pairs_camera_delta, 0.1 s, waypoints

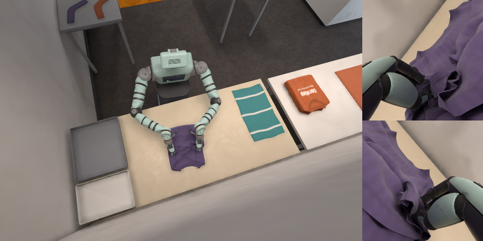R -69 254 1401, 2 49 87, 30 83 -47, 0, tips 15 37 103, 18 50 106, 2 48 106. L 135 225 1417, -1 49 87, -9 -87 49, 0, tips 16 -37 102, 19 -51 106, 4 -48 105. Base. Camera 1430, 3 -34 -94

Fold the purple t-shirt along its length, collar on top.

R: position x=+2 y=+12 z=-2 rotation rx=-0.3 ry=+0.3 rz=-0.1 grip=+1 thumb thumb_x=+3 thumb_y=+28 thumb_z=-17 index index_x=-2 index_y=-25 index_z=-13 middle middle_x=+2 middle_y=-12 middle_z=-7 | L: position x=+2 y=+13 z=-2 rotation rx=+0.4 ry=-0.1 rz=-0.1 thumb thumb_x=+2 thumb_y=-28 thumb_z=-17 index index_x=-3 index_y=+23 index_z=-12 middle middle_x=+0 middle_y=+9 middle_z=-6 | base forward=+0 left=+0 turn_left=+0.0
